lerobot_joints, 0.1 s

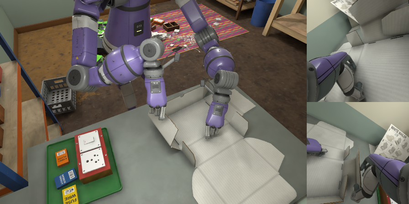R joints 53 31 -40 120 23 -115 73, 442 -153 134, -13 7 -99, 86 -48 -15, 29, tips 16 17 107, 16 78 107, 6 44 75, -10 40 66. L joints 56 14 -43 69 49 -58 -23, 554 14 -1, 1 0 -100, -61 79 -1, 29, tips 15 -16 107, 16 -77 107, 6 -44 74, -10 -41 66. Torso joints 500. Base. Camera 820 -409 677, -58 35 -74, 54 84 -3
{"right_j1.pos": 52.7, "right_j2.pos": 31.3, "right_j3.pos": -40.3, "right_j4.pos": 119.9, "right_j5.pos": 23.0, "right_j6.pos": -115.1, "right_j7.pos": 72.7, "right_grip.pos": 30, "right_thumb_x.pos": 15.6, "right_thumb_y.pos": 16.6, "right_thumb_z.pos": 106.7, "right_index_x.pos": 16.0, "right_index_y.pos": 78.0, "right_index_z.pos": 107.0, "right_middle_x.pos": 6.2, "right_middle_y.pos": 43.7, "right_middle_z.pos": 74.8, "right_ring_x.pos": -10.1, "right_ring_y.pos": 40.4, "right_ring_z.pos": 66.1, "left_j1.pos": 56.5, "left_j2.pos": 13.8, "left_j3.pos": -43.4, "left_j4.pos": 69.0, "left_j5.pos": 48.8, "left_j6.pos": -58.3, "left_j7.pos": -23.5, "left_grip.pos": 30, "left_thumb_x.pos": 15.3, "left_thumb_y.pos": -16.3, "left_thumb_z.pos": 106.8, "left_index_x.pos": 16.0, "left_index_y.pos": -77.3, "left_index_z.pos": 107.4, "left_middle_x.pos": 6.2, "left_middle_y.pos": -43.8, "left_middle_z.pos": 74.3, "left_ring_x.pos": -10.1, "left_ring_y.pos": -40.5, "left_ring_z.pos": 66.2, "t1.pos": 499.6, "forward.pos": 0.0, "left.pos": 0.0, "turn_left.pos": 0.0}

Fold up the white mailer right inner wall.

{"right_j1.pos": 54.5, "right_j2.pos": 29.4, "right_j3.pos": -46.2, "right_j4.pos": 123.9, "right_j5.pos": 21.9, "right_j6.pos": -114.6, "right_j7.pos": 71.2, "right_grip.pos": 29, "right_thumb_x.pos": 15.6, "right_thumb_y.pos": 16.5, "right_thumb_z.pos": 106.7, "right_index_x.pos": 15.9, "right_index_y.pos": 75.6, "right_index_z.pos": 107.1, "right_middle_x.pos": 6.2, "right_middle_y.pos": 43.7, "right_middle_z.pos": 74.8, "right_ring_x.pos": -10.1, "right_ring_y.pos": 40.4, "right_ring_z.pos": 66.5, "left_j1.pos": 56.1, "left_j2.pos": 13.3, "left_j3.pos": -43.5, "left_j4.pos": 66.8, "left_j5.pos": 49.6, "left_j6.pos": -56.7, "left_j7.pos": -25.3, "left_grip.pos": 32, "left_thumb_x.pos": 13.8, "left_thumb_y.pos": -16.5, "left_thumb_z.pos": 107.8, "left_index_x.pos": 16.0, "left_index_y.pos": -78.3, "left_index_z.pos": 109.4, "left_middle_x.pos": 6.2, "left_middle_y.pos": -43.7, "left_middle_z.pos": 74.9, "left_ring_x.pos": -10.1, "left_ring_y.pos": -40.5, "left_ring_z.pos": 66.1, "t1.pos": 498.7, "forward.pos": 0.0, "left.pos": 0.0, "turn_left.pos": 0.0}
